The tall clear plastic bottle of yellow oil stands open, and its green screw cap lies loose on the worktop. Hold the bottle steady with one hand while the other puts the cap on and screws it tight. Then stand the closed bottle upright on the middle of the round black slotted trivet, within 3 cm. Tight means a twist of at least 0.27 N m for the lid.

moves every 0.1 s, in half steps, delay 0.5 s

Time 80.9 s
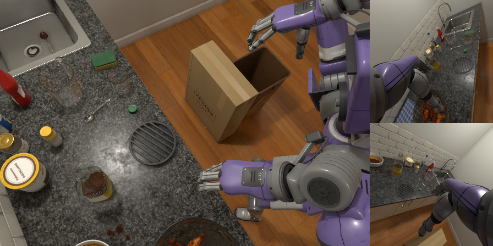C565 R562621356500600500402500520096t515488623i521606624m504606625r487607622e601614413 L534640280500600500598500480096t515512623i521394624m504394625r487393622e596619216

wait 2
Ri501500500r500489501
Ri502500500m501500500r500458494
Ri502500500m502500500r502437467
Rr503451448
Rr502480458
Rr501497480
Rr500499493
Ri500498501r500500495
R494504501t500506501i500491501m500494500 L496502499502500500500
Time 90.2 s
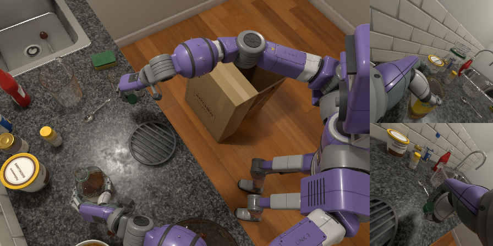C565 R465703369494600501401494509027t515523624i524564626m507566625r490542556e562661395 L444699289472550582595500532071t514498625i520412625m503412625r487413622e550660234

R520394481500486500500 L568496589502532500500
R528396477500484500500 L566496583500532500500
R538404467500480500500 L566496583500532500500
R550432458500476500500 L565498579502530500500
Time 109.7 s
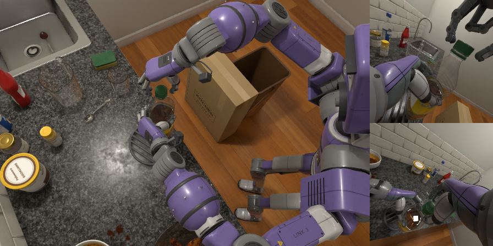C565 R493660349500600500402500481049t515514624i523579626m506579625r490540566e569640400 L492692347531550581593500464070t515498625i520413625m504413625r487414622e546660241

Rt500506500i500494500m500494500
Rt500511500i500489500m500488500
Rt500512500i500488500m500488500
Rt500511500i500489500
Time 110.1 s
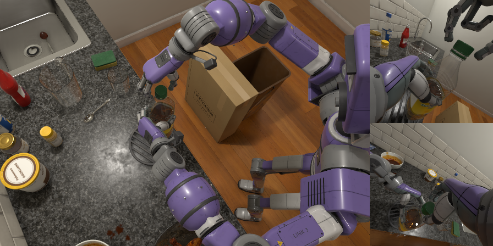C565 R492660349500600500407500463049t515514624i523579626m506579625r490540566e569642400 L492692347531550581593500464070t515498625i520413625m504413625r487414622e546660241

Rt500501499i500499499m500498499
Rt501514496i499494498m500493497r500500499
R502500500500498500500t503528490i498488495m499487494r500500497
Rt504537486i498482495m499483493
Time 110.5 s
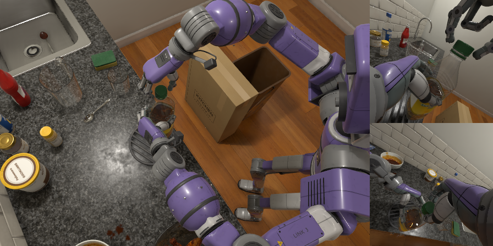C565 R492660349500600500407500464034t515521625i523571626m506570626r490540566e569642400 L492692347531550581593500464070t515498625i520413625m504413625r487414622e546660242

Ri498482494r500500497
Rm500482492r500500497
R502500500500516500500i497481494
R502500500500546500500r500500497
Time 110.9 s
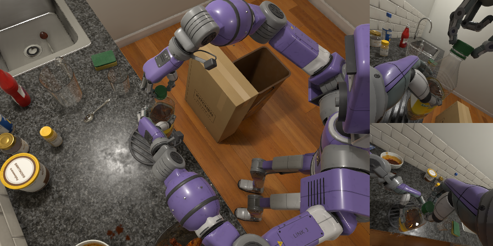C565 R492660349500600500407500464030t515523624i524568625m506568625r490540565e569642400 L492692347531550581593500464070t515498625i520413625m504413625r487414622e546660241

R502500500500574500500t504532488i498483495m499483493
R503500497500594500500t503527491i498486496m499486495r500501497
R502500498500604500500
R502500500500606500500t504531489i498484495m498484494r500501498
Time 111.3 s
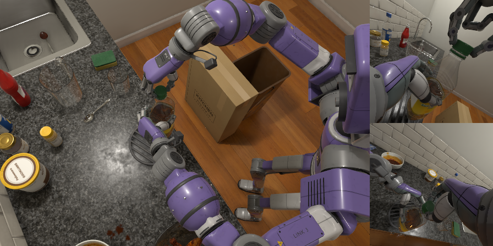C565 R493660349500600500407500464028t515524624i524568625m507568625r490540561e569642400 L492692347531550581593500464070t515498625i520413625m504413625r487414622e546660241

R502500500502602500500t505534487i498482494m499483493r500501499
R502500500502586500500t505535486m499482492
R502500500502560500500r499501499
R502500500502530500500r499501499
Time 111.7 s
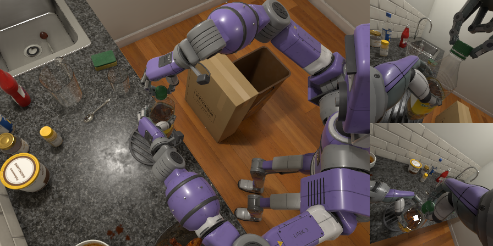C565 R493661349500600499402500520029t515524624i524568625m507568625r490541558e569635392 L492692347531550581593500464071t514498624i520413625m504413625r487413622e546660241

hold
hold
hold
Rt502518495i498490498m500491497
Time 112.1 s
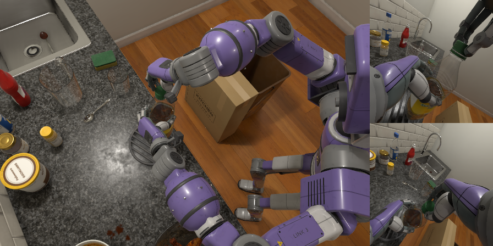C565 R493661349500600499437501578028t515524624i524568625m506568625r490542556e566633374 L492692347531550581593500464071t514498624i520413625m504413625r487413622e546660241

Rt499500500i500499500m500499500
Rt500499500i500501500m500501500
R502500500t500499500i500502500m500502500
Rt500499500i500502500m500502500
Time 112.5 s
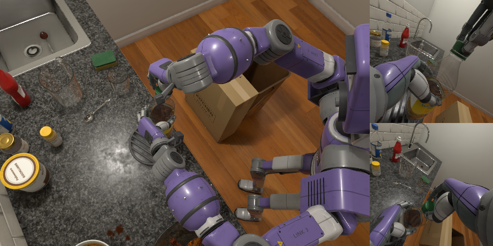C565 R493661349500600500443500582028t515525624i524568625m506568625r489543556e566633373 L492692347531550581593500464071t514498624i520413625m504413625r487413622e546660241

Rt500498500i500502500m500502500
Rt500493500i500508500m500508500r500499504
Rt500493500i499508500m500508500r500499505
Rr501499505
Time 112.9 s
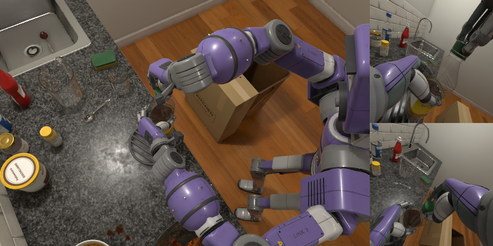C565 R493661349500600500443500582032t515522624i525570626m506569626r489543556e566633373 L492692347531550581593500464071t514498624i520413625m504413625r487413622e546660241

Rt500498500r501499505
Rr500499505
Rr500499504
R500500500500484500500
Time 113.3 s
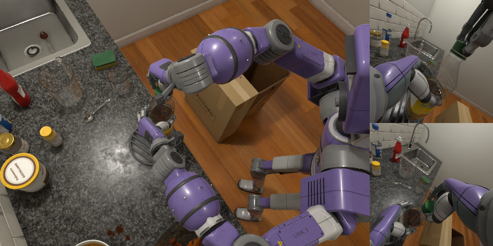C565 R493661349500600500443500582042t515518624i525576626m506575626r489542558e566633373 L492692347531550581593500464070t515498624i520413625m504413625r487414622e546660241

R500498500500456500500
R500498502500428500500
R500498502498408500500
R500500500498396500500
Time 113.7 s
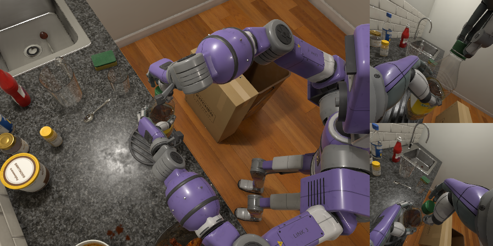C565 R493661349500600500443500582049t515514624i524579626m506579626r490541564e566633373 L492692347531550581593500464070t515498624i520413625m504413625r487414622e546660241

R502502500498394500500
R502500500500402500500
R500500500500414500500
R498500500498442500500
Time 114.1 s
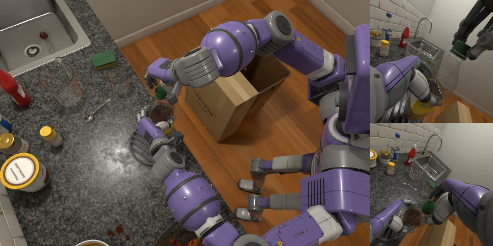C565 R493661349500600500416500554049t515514624i524579626m506579626r490540566e568634388 L492692347531550581593500464070t515498624i520413625m504413625r487414622e546660241

R498500500498472500500
hold
hold
hold
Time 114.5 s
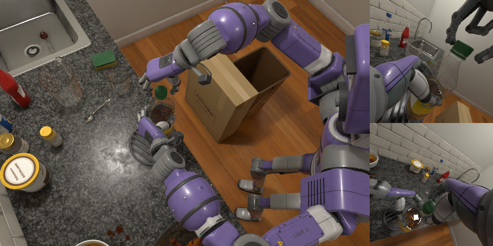C565 R493661349500600501401500484049t515514624i524579626m506579626r490540566e570640400 L492692347531550581593500464070t515498624i520413625m504413625r487414622e546660241

hold
Rt500506500i500494500m500494500
Rt500511500i500489500m500488500
Rt500512500i500487500m500487500
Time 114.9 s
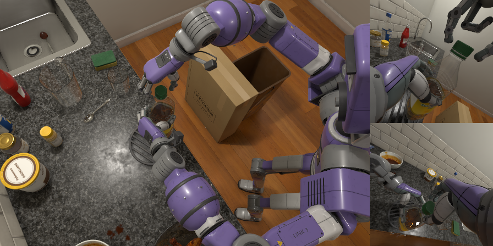C565 R493661349500600500406500465049t515514624i524579626m506579626r490540566e569642401 L492692347531550581593500464070t515498624i520413625m504413625r487414622e546660242

Rt500511500m500492500
Rt500500499i500498499m500498499
Rt501514497i499493498m500493497r500500499
Rt503527491i498487496m500487494r500500497
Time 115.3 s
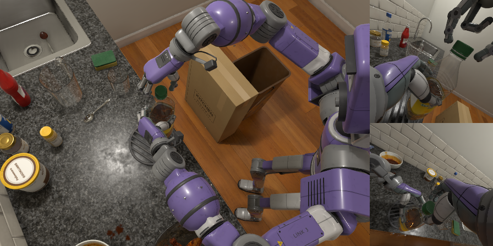C565 R493661349500600500406500465043t515517624i524576626m506575626r490540566e569642401 L492692347531550581593500464070t515498624i520413625m504413625r487414622e546660241

Rt504537486i498482494m499482492
Rr500500497
R502498500t503536486i497481494m499481492r500500497
R502498500500516500500t503532488i497483495m500482493
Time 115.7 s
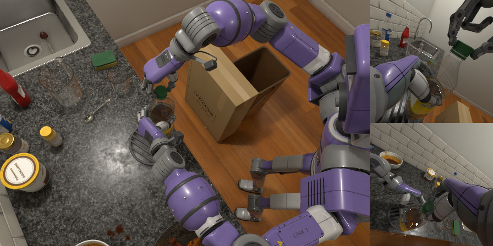C565 R493661349500600500406500465032t515522625i524568626m506568626r490540566e569642401 L492692347531550581593500464070t515498624i520413625m504413625r487414622e546660241

R502500500500542500500t502525492i498487496m501486494r500500497
R502500500500570500500m501486495
R502500498500592500500r500501497
R500498498500596500500t507530490i497487496m499483493
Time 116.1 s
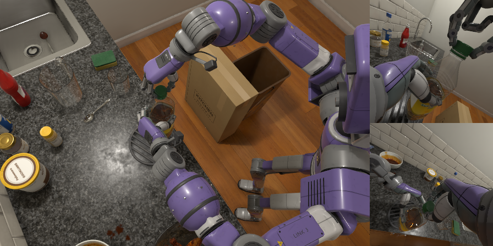C565 R493661349500600500406500465028t515525624i525567625m505568625r490540562e569642401 L492692347531550581593500464070t515498624i520413625m504413625r487414622e546660241

R500498500500588500500t511533488i497486496m498481492r500501498
R500498502500562500500t515536486i497485495m498479491r500501499
R502498502502528500500t518535487i497487496r500501499
R503498503502508500500t521534488r500502499
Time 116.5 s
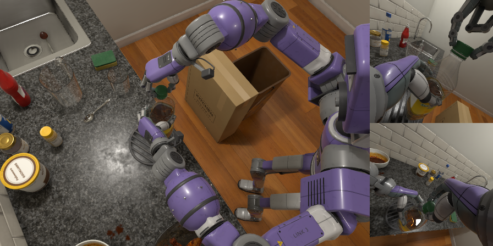C565 R493661349500600500400500501028t511524624i524566625m507569626r490540559e569637396 L492692347532550581593500463071t514498624i520413625m504413625r487414622e546660241

Rt522530490i497490497m498481492
Rt522530490
Rt522529490i498490497m497482493
Rt521529490i498490497
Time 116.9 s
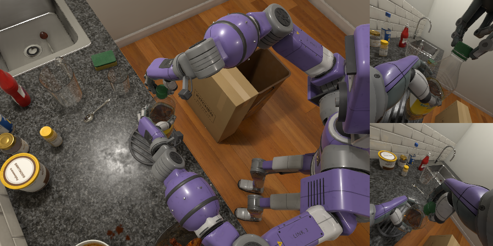C565 R493661349500600499415500552025t504525623i524563625m508569626r490542556e568633386 L492692347532550580593500463071t514499624i520413625m504413625r487413622e546660242

R502498500t520529490m498483493
Rt519528491 Lt506461495i501521498m499511498
Rm500484494
hold
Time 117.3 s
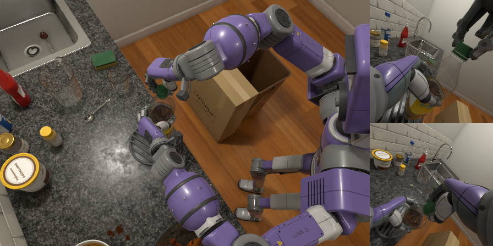C565 R493661349500600500415500552027t507524624i524564625m508569626r490544555e568633387 L492692347532550580593500463071t514499624i520413626m504413625r487413622e546661242

hold
R500498500t508514497i498495498m499492497
Rt492496501i501501501m500501500
Rt488492501i501503501
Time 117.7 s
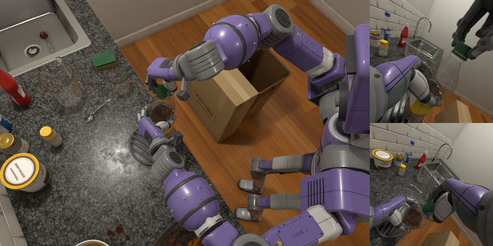C565 R493661349500600500415500552027t512524624i525564625m506568626r490544555e568633387 L492692347533550580593500462071t514499624i521413626m503413625r487413622e546661242

Rt491493501i501503501m501502500
Rt493496500i500503500
Rt496497499i500504499m500502499
Rt499494499i500511499m500508499r500498504
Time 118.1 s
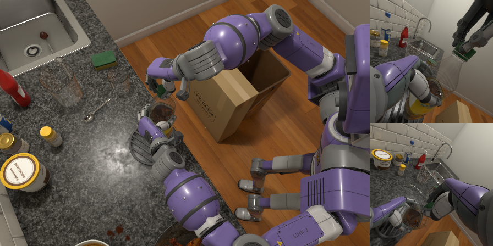C565 R493661349500600500415500553021t525529623i524563625m505568626r490544555e568633386 L492692347532550580593501463070t514499624i521413626m503413625r487414622e546660241

Rt501490500i499515500m500513499r500499505
Rt502489500i499514500m500512500r500499505
Rt501493500m500506500r500499505
Rt501497500m500501500r500499505
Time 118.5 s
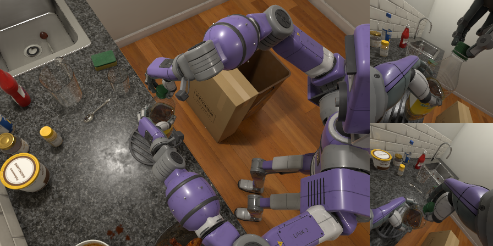C565 R493661349500600500415500553033t514521625i525567626m506571626r490544555e568633386 L492692347531550581593501464070t515499624i521413626m503413625r487414622e546660241

Rr500499504
R502492500
R502480500r500499501
R508458500
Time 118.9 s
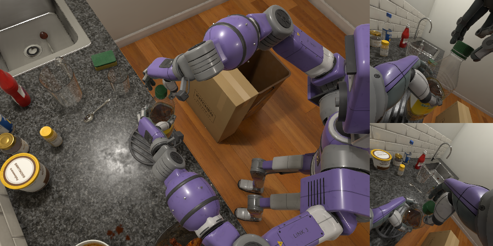C565 R493661349500600500415500553058t514511624i524583625m506584625r490542561e568633386 L492692347531550581593500464070t516499624i521413626m503413625r487414622e546660241

R515434505
R527428512500492500500 L499496494
R541442519500478500500 L493494485i499522498m501510499
R554460529500466500500 L482494473
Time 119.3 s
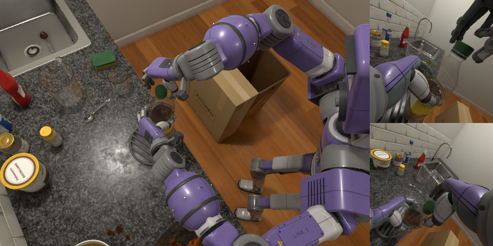C565 R493659349500600500415500553060t515509624i524584625m506584625r490541566e568632385 L492692347531550581593500464070t516499624i521413626m503413625r487414622e546660241

R566472536500462500500 L470494460
R572476537500464500500 L467500454
R567480532500466498500 L474504459
R555486526500472498500 L483512471t502461495
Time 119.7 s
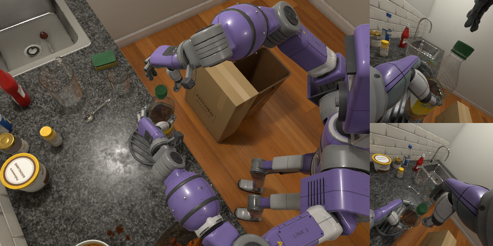C565 R497647351500600500413500550060t515509624i524584625m506584625r490540566e572626388 L491692346531550581593500464070t516499624i521413625m503413625r487414622e546661241

R537494518500482498500 L491512488
R521498510500490498500 L497510497
L500506500
hold
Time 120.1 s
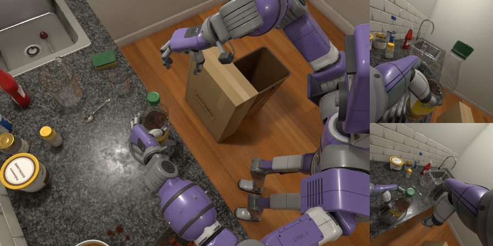C565 R511640358499600500403499525060t515509624i524584625m506584625r490540566e580627405 L485692338531550581593500464070t516498624i520413625m503413625r487414622e547665238

hold
hold
hold
hold
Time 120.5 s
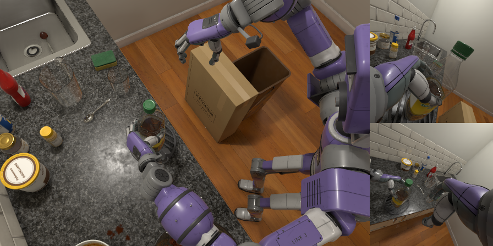C565 R518639362499600500401499513060t515509624i524584625m506584625r490540566e583628411 L484695336531550581593500464070t515498624i520413625m503413625r487414622e547667238

R500500500
hold
hold
L500500500t501480500i500511500m501505500r500503500
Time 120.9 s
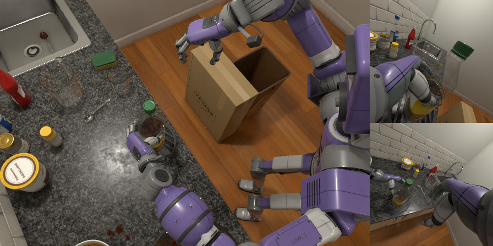C565 R518639362500600500401500513060t515509624i524584625m506584625r490540566e583628410 L484695336531550581593500464070t515498624i520413625m503413625r487414622e547667238

Lt499500500i500501500m500501500r500500501
Lt500501500i500499500m500499500r500499500
Lt501500500i500498500m500498500r500498500
Lt501500500i500498500m500498500r500498499
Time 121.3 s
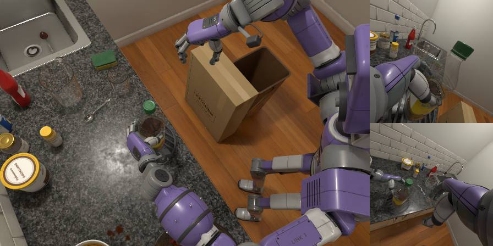C565 R518639362500600500401500513060t515509624i524584625m506584625r490540566e583628410 L484695336531550581593500464070t515498624i520413625m503413625r487414622e547667238

Lt501500500i500498500m500497500r500497500
Lt501506500i500490500m500490500r500489500
L500502500t501511498i501489500m500485500r501485500
Lt501511497i501491499m501487499r501490500
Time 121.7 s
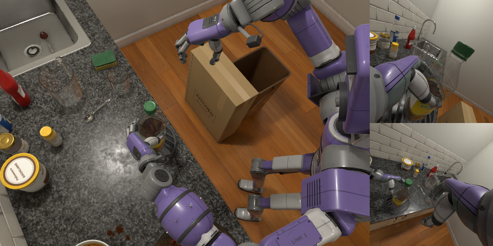C565 R518639362500600500401500513060t515509624i524584625m506584625r490540566e583628410 L484695336531550581593500464076t514502624i520411625m503412626r487412622e547667238

Lt501505499i501494499r501492500
Lt500500501
Li500497499m500499500
hold
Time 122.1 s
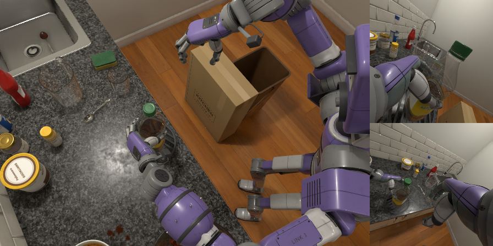C565 R518639362500600500401500513060t515509624i524584625m506584625r490540566e583628410 L484695336531550581593500464088t515507624i520403626m503404626r487404622e547667238

hold
L499496494
L494488481
L483474461
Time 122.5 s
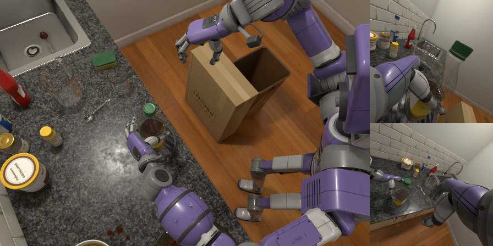C565 R518639362500600500401500513060t515509624i524584625m506584625r490540566e583628410 L484695336531550581593500464096t515514622i521395624m504394625r488393622e547667238

L474460440
L469452427
L467450419
L471458429
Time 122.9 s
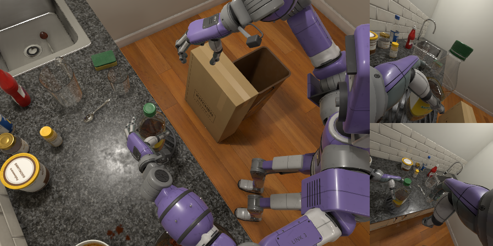C565 R518639362500600500401500513060t515509624i524584625m506584625r490540566e583628410 L484695335531550581593500464096t515513623i521394624m504393625r488393622e547667237

L479470452
R500502500 L489484478
hold
R500500500
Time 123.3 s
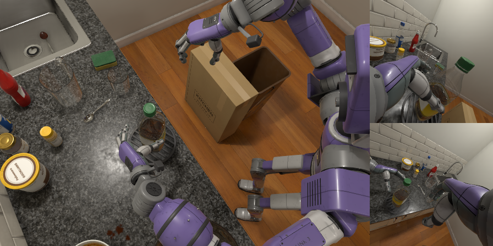C565 R518639362500600500401500513060t515509624i524584625m506584625r490540566e583628410 L478686322531550581593500464096t515512623i521394624m504393625r488393622e549664234

L500500500
hold
hold
hold
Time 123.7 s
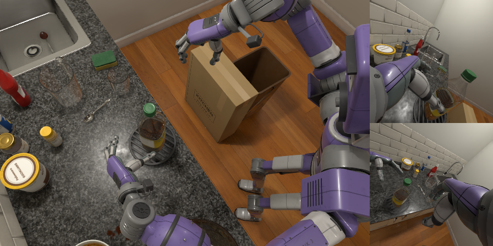C565 R518639362500600500401500513060t515509624i524584625m506584625r490540566e583628410 L474680312531550581593500464096t515512623i521394624m504393625r488393622e549663234

hold
hold
hold
hold
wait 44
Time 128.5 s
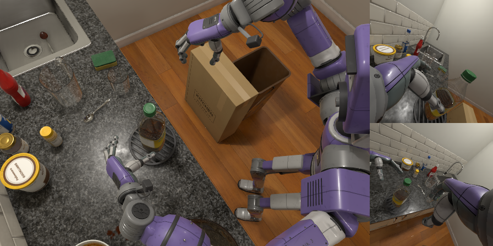C565 R518639362500600500401500513060t515509624i524584625m506584625r490540566e583628410 L474680312531550581593500464096t515512623i521394624m504393625r488393622e549663234

hold
hold
hold
hold
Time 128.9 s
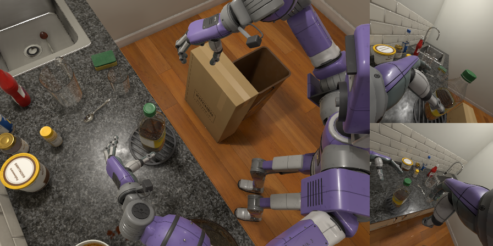C565 R518639362500600500401500513060t515509624i524584625m506584625r490540566e583628410 L474680312531550581593500464096t515512623i521394624m504393625r488393622e549663234

hold
hold
hold
